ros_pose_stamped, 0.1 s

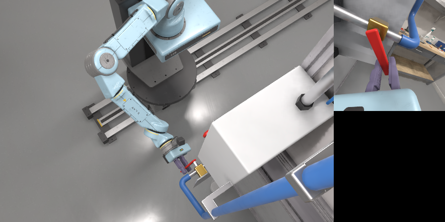R 658 -317 947, 100 1 0, 1 -80 59, 15. Camera 798 -488 2297, -26 17 -95, 55 84 0
pose: {position: {x: 0.6581, y: -0.3165, z: 0.9475}, orientation: {x: 0.669, y: 0.225, z: 0.674, w: 0.218}}
gripper: {position: 0.0152}

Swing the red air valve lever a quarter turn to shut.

pose: {position: {x: 0.6586, y: -0.3101, z: 0.9405}, orientation: {x: 0.688, y: 0.168, z: 0.688, w: 0.160}}
gripper: {position: 0.0000}
